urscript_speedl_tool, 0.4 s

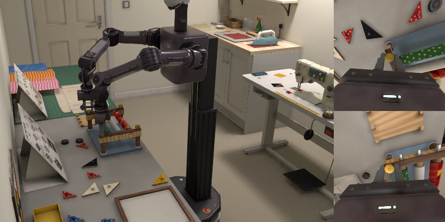R -438 857 1919, 0 100 1, 97 0 26, 27. L -315 860 1644, 0 100 0, 0 0 100, 25. Base. Camera 997, 1 41 91, 100 -1 0

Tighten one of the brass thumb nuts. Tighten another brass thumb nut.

speedl(in_tool([0.001, 0.001, 0.001, 0.02, -0.01, 2.09]), a=5) # right
rq_move(253) # right
speedl(in_tool([-0.001, -0.001, 0.001, 0.00, 0.00, 2.10]), a=5) # left
rq_move(252) # left
set_base([0.000, 0.000, 0.000])
